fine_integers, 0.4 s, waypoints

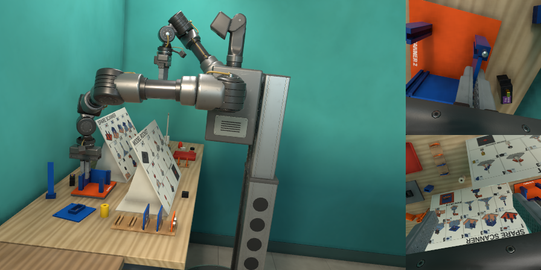R 353 -157 443, 0 0 -100, 0 100 0, 110. L 594 111 61, 0 0 -100, 100 1 0, 4. Base. Camera 120 1257 546, 2 -97 -23, -99 -4 10
35310,-15700,44328,-1,31403,35,11000,59384,11128,6141,22112,22281,-23,408,0,0,0

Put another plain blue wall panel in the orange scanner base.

35331,-15692,44332,-1,31403,35,11000,59494,11127,6126,22115,22290,-15,2208,3,0,-3
